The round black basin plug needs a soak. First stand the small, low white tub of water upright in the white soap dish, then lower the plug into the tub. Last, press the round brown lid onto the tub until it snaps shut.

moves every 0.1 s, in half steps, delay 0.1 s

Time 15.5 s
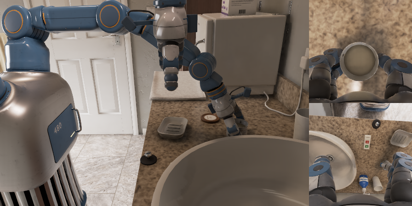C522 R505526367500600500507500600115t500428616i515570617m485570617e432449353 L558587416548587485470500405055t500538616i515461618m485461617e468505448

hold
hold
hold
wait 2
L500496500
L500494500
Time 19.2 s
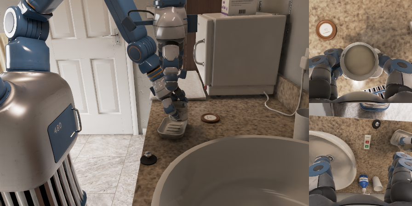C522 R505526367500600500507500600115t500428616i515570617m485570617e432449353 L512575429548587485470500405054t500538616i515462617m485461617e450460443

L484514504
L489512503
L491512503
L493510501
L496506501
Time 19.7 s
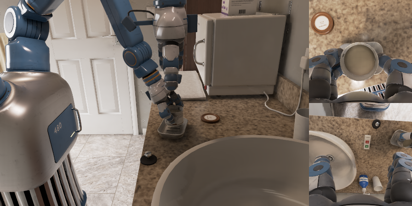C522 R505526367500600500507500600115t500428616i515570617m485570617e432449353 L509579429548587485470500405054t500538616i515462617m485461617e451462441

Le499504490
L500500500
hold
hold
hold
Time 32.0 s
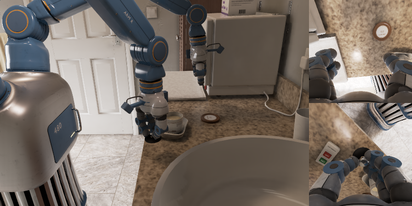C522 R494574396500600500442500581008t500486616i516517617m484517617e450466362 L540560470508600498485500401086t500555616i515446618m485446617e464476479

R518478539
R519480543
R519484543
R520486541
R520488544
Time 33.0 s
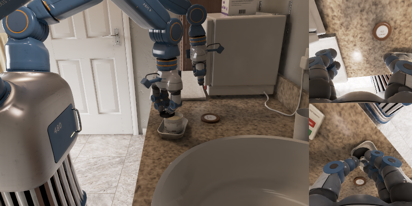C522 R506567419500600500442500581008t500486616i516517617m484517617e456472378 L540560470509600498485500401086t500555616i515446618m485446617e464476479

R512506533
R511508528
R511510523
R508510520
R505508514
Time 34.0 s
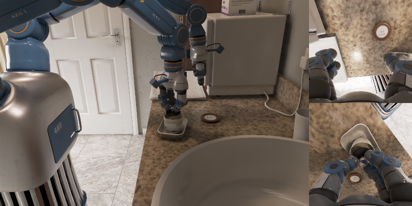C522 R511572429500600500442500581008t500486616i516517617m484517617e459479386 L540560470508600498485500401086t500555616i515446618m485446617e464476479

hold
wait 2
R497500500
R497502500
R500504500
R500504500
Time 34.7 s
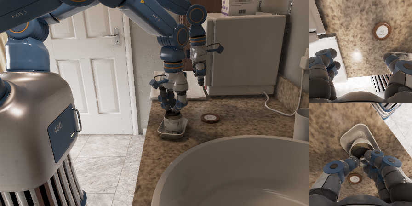C522 R511573429500600500442500581008t500486616i516517617m484517617e459480386 L540560470508600498485500401086t500555616i515446618m485446617e464476479

R499506499
R499506499
R499508499
R500508500
R500510500
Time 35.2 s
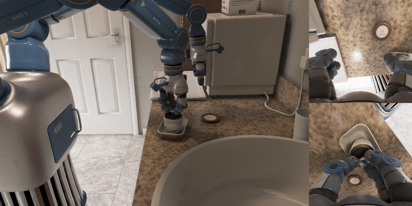C522 R511575428500600500442500581008t500486616i516517617m484517617e459481386 L540560470508600498485500401086t500555616i515446618m485446617e464476479

R501510499
R501508499
R499508499
R499506499
R499504499
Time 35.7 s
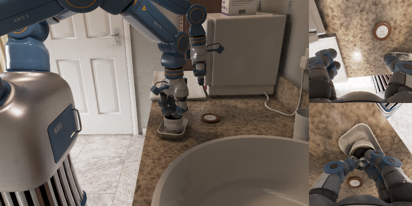C522 R511577428500600500442500581008t500486616i516517617m484517617e460483386 L540560470508600498485500401086t500555616i515446618m485446617e464476479

R500504500
hold
R500500500
hold
hold
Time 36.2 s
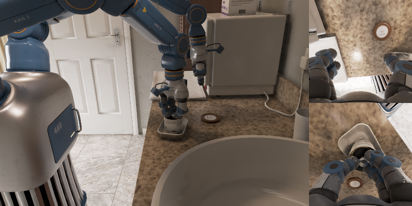C522 R511578428500600500442500581008t500486616i516517617m484517617e460483386 L540560470509600498485500401086t500555616i515446618m485446617e464476479

R497502500
hold
R497502500
Rt500502499i497497498m503496498
hold
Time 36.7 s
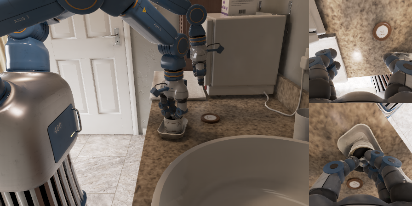C522 R511578428500600500442500581008t500486616i516516617m484517617e460483386 L540560470509600498485500401086t500555616i515446618m485446617e464476479

hold
Rt500501499i498498499m502498499
Rt500501500i500500501m500501500
Rt500499500i500501500
R500502500t500498500i500502500m500502500
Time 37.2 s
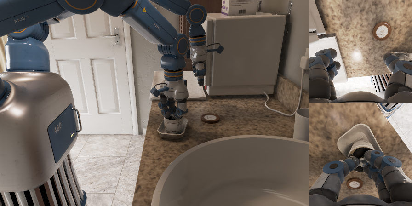C522 R511578428500600500442500581008t500486616i516517617m484517617e460483386 L540560470509600498485500401086t500555616i515446618m485446617e464476479

Rt500497500i500503500m500503500
Rt500496500i500504500m500504500
Rt500495501i500505501
Rt500495501m500505501
Rt500494501i500505501
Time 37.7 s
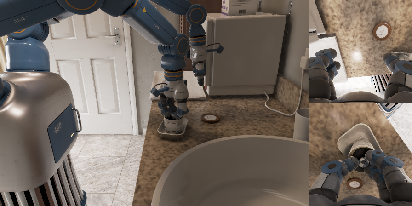C522 R511578428500600500442500581011t500484614i516518616m484518616e460483386 L540560470509600498485500401086t500555616i515446618m485446617e464476479

Rt500494502m500505502
Ri500505502m500505502
Rt500494503i500505502m500505502
Rt500496502i500503501m500503501
Rt500499501i499500500m500499500
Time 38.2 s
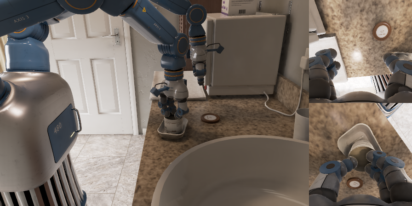C522 R511578428500600500442500581015t500483614i515520617m485520617e460483386 L540560470509600498485500401086t500555616i515446618m485446617e464476479

Rt500501499i500498499m500498499
R497502500t500497502i500503501m500502501
R497498500t500476508i500522506m500521506
R499488499t500457506i500543504m500542504
R497480497t500450502i501544502m499544502
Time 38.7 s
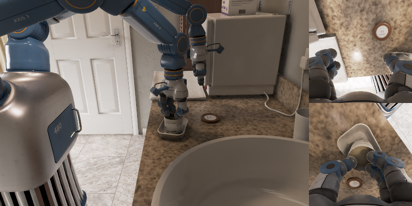C522 R511576428500600500442500581027t500477618i512527620m488527620e460482386 L540560470509600498485500401086t500555616i515446618m485446617e464476479

R496476496t500448496i503546497m497545497
R497464494t500472493i502527494m499527494
R493450490500498500500i501513496m499513496
R486444486500496500500
R482444478500492500500m500501499
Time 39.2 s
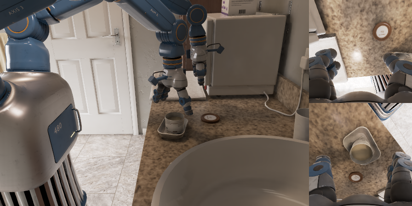C522 R509566426500600500441500580115t500429616i515570618m485570618e457474383 L540560470508600498485500401086t500555616i515446618m485446617e464476479

R479446470500488500500
R474448461500486500500
R467452454500486500500 L501498496
R461458448500486500500 L502498490
R461466446500486500500 L503500483501500501500
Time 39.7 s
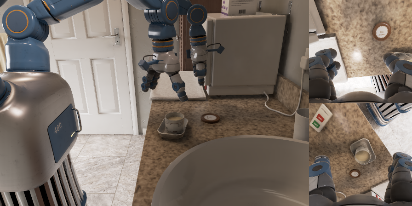C522 R501552415501600500431500572115t500428616i515571617m485570617e448461371 L540560469508600498485500401086t500555616i515446618m485446617e464477478

R461472443500486503500 L505500476
R461476443500486503500 L508500470500500503500
R461482446500488500500 L509498466500500503500
R464486448500488500500 L511498465500500503500
R467486454499488501500 L512498463501500504500
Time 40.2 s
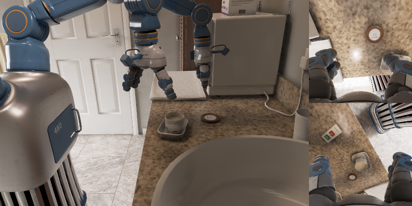C522 R490546400500600500422500563115t500428615i515571617m485570617e438451359 L542560461506600499486500401086t500555616i515446618m485446617e466482472

R471490458499490501500 L511498462
R475492466500492500500 L509498463500500503500
R479494473500494500500 L509498466500500503500
R485496479500496500500 L509498469500500503500
R490498484 L506498475
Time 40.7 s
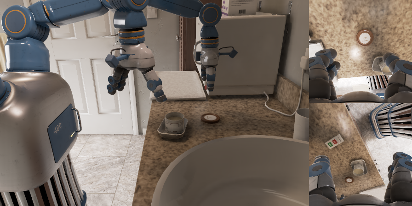C522 R484544391501600500418500557115t500428615i515571617m485570617e431447353 L545560451502600500485500401086t500555616i515446618m485446617e468491464

R495498491499498501500 L505500482
L502500487501500501500
R499500501500500500500 L502498493
hold
hold
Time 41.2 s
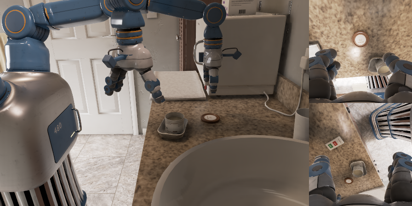C522 R483544390500600500417500556115t500428615i515571617m485570617e430447353 L546560448502600500486500401086t500555616i515446618m485446617e469495461

hold
hold
R500502500 L500504500
R500514500e502518493 L500516500e500516503
R500530500e502536493 L497532500e500530503
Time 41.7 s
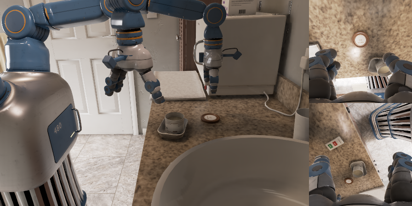C522 R483546390500600500417500556115t500428615i515571617m485570617e430449352 L546561448502600500486500401086t500555616i515446618m485446617e469497461

R497544500e501544499 L499544501e500542500
R499550501e504544501 L500548500e500546500
R499546501e504542501 L500544500e500544500
R500538500e500540500 L499538501e500538500
R500538500e500540500 L500538500e500538500
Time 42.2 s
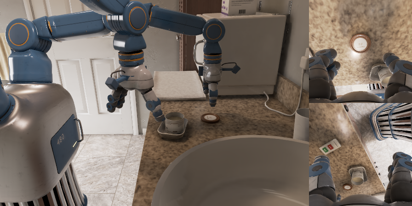C522 R483558390500600500417500556115t500428615i515571617m485570617e431461352 L546574448501600500486500401086t500555616i515446618m485446617e469508461

R500538500e500540500 L499540499e500540500
R500538500e497538500 L500538500e500540500
R499528501e494536500 L499528501e499534501
R497514500e493522498 L499512501e499520501
hold
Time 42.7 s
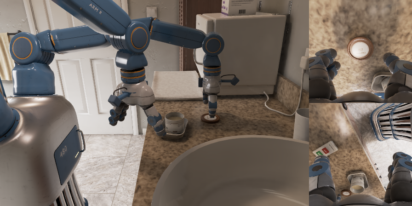C522 R483567390500600500417500556115t500428615i515571617m485570617e430470352 L546583448501600500486500401086t500555616i515446618m485446617e469518461

hold
R500500500
hold
hold
L499500499
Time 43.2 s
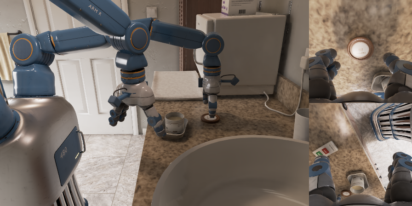C522 R483567390500600500417500556115t500428615i515571617m485570617e430470352 L546582448502600500486500401086t500555616i515446618m485446617e469518461

hold
hold
hold
hold
hold
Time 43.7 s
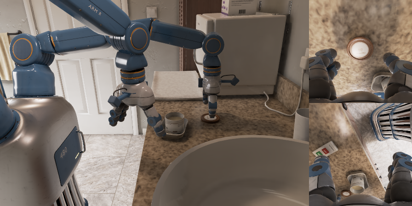C522 R483567390500600500417500556115t500428615i515571617m485570617e430470352 L546582448502600500486500401086t500555616i515446618m485446617e469518461

hold
hold
hold
hold
hold
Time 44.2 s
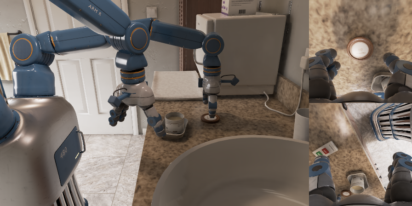C522 R483567390500600500417500556115t500428615i515571617m485570617e430470352 L546582448502600500486500401086t500555616i515446618m485446617e469518461

hold
hold
hold
hold
hold
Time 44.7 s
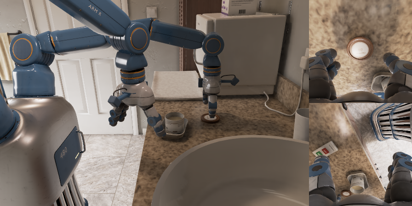C522 R483567390500600500417500556115t500428615i515571617m485570617e430470352 L546582448502600500486500401086t500555616i515446618m485446617e469518461

hold
hold
hold
hold
hold
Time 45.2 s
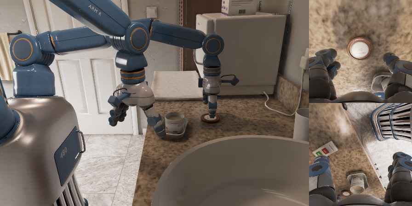C522 R483567390500600500417500556115t500428615i515571617m485570617e430470352 L546582448502600500486500401086t500555616i515446618m485446617e469518461

hold
hold
hold
hold
hold
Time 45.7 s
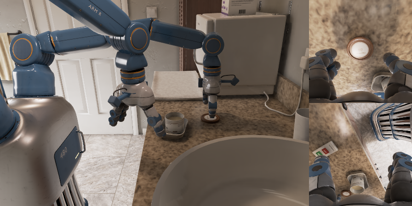C522 R483567390500600500417500556115t500428615i515571617m485570617e430470352 L546582448502600500486500401086t500555616i515446618m485446617e469518461

hold
hold
hold
hold
hold
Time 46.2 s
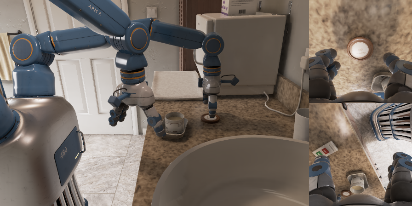C522 R483567390500600500417500556115t500428615i515571617m485570617e430470352 L546582448502600500486500401086t500555616i515446618m485446617e469518461

hold
hold
hold
hold
hold
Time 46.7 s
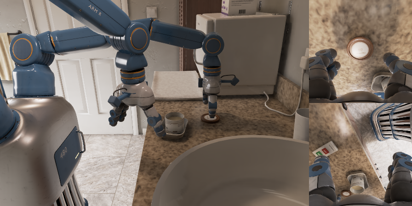C522 R483567390500600500417500556115t500428615i515571617m485570617e430470352 L546582448502600500486500401086t500555616i515446618m485446617e469518461

hold
hold
hold
L499502501t500496500i500504500m500505500
L499504501
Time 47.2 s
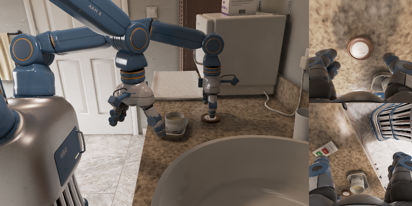C522 R483567390500600500417500556115t500428615i515571617m485570617e430470352 L546583448501600500486500401085t500555616i515447618m485447617e469518461

L500506500t500496500i500504500
L500510500i500502500m500502500
L500514500
L499518501t500498500i500502500m500502500
L499518501t500494500i500505500m500505500
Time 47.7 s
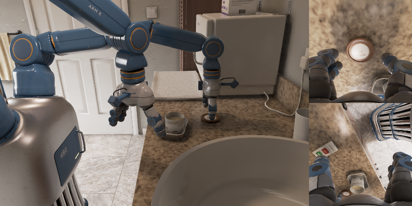C522 R483567390500600500417500556115t500428615i515571617m485570617e430470352 L546586448501600500486500401078t500551616i515450618m485451617e469520461

L500518500t500499500i500501500m500501500
L500518500499500501500t500501500m500499500
L499518501
L500514500
L500510500
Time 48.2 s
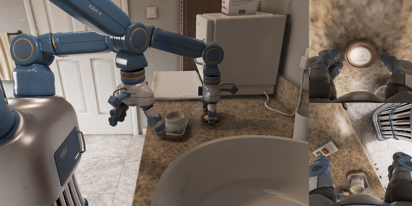C522 R483567390500600500417500556115t500428615i515571617m485570617e430470352 L546591448501600500486500401076t500550616i515452618m485451617e470524461

L499508499
L497506500
hold
L500506500m499500500
hold
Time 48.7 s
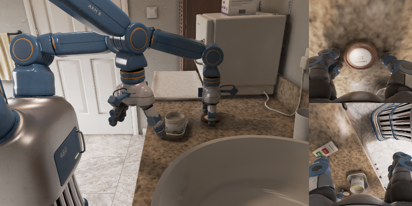C522 R483567390500600500417500556115t500428615i515571617m485570617e430470352 L546591448501600500486500401076t500550616i515451618m485451617e470525461

Li500499500
hold
hold
hold
hold
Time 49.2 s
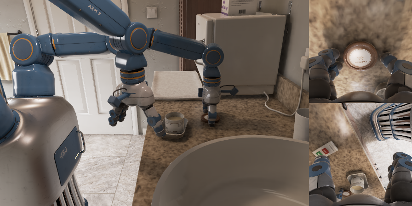C522 R483567390500600500417500556115t500428615i515571617m485570617e430470352 L546591448501600500485500401076t500550616i515451617m485451617e470525461

hold
hold
hold
hold
hold
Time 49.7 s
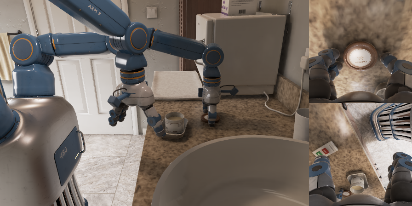C522 R483567390500600500417500556115t500428615i515571617m485570617e430470352 L546591448501600500485500401076t500550616i515451617m485451617e470525461

Lt500501499i500499499
hold
Lm500500501
hold
Lt500500501i500500501
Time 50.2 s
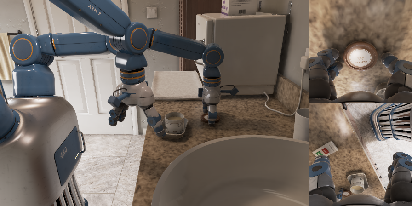C522 R483567390500600500417500556115t500428615i515571617m485570617e430470352 L546591448501600500485500401077t500551615i515451617m485451617e470525461

hold
hold
Lt500499500m499499501
hold
hold
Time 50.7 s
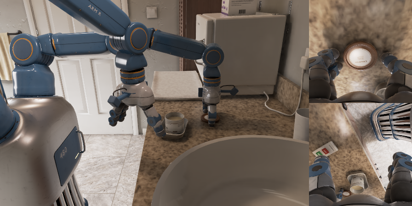C522 R483567390500600500417500556115t500428615i515571617m485570617e430470352 L546591448501600500485501401077t500551616i515451618m485451618e470525460

Lm499499500
hold
hold
hold
hold
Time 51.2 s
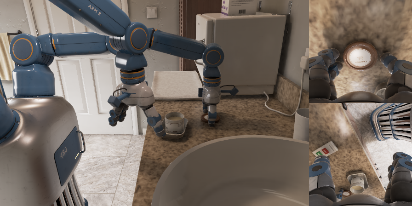C522 R483567390500600500417500556115t500428615i515571617m485570617e430470352 L546591448501600500485501401077t500550616i515451618m485451617e470525460

hold
hold
hold
hold
hold
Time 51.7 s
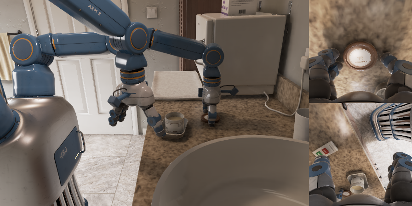C522 R483567390500600500417500556115t500428615i515571617m485570617e430470352 L546591448501600500485501401077t500550616i515451618m485451617e470525460

hold
Li500501499
Lm499499500
hold
hold
